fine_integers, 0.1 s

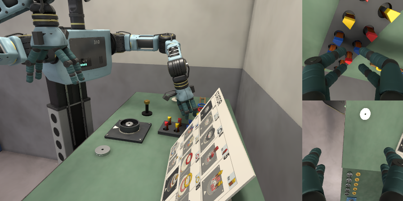R 341 -305 320, 0 0 -100, 88 47 0, 112, tips 19 -66 131, 19 66 131, -19 66 131, -19 -66 131. L 556 155 93, 20 22 -95, -73 68 0, 22, tips 19 19 130, 19 -19 130, -19 -19 130, -19 20 130. Base. Camera 867 -594 451, -53 77 -35, 82 57 0
34127,-30460,32024,16165,26932,4,11170,1858,-6589,13114,1857,6577,13118,-1857,6579,13117,-1857,-6577,13119,55577,15530,9256,-11452,26211,1738,2226,1881,1906,13034,1857,-1940,12986,-1857,-1905,13008,-1857,1961,13037,0,0,0

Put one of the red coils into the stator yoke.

34136,-30433,32061,16161,26925,-10,11170,1858,-6583,13116,1857,6567,13123,-1857,6567,13122,-1857,-6567,13123,60646,18628,9232,-5354,26983,1122,2836,1882,2152,13109,1857,-2235,13097,-1857,-2181,13118,-1857,2163,13148,6,0,-2
